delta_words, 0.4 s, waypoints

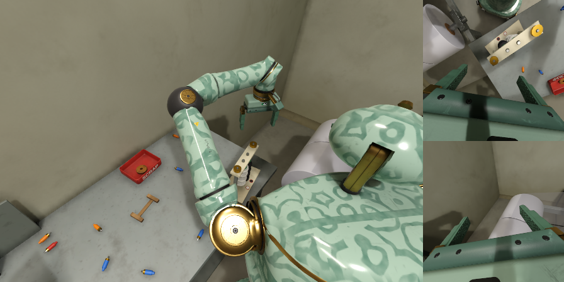R 583 586 700, 11 34 93, 99 -2 -10, 110. L 175 514 627, 1 100 0, -99 1 -17, 110. Base. Camera 1594, 0 69 72, 100 -1 0

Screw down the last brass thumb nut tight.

R right 0 tipaway 0 L up 10 away 1 tipaway 0 B500500500
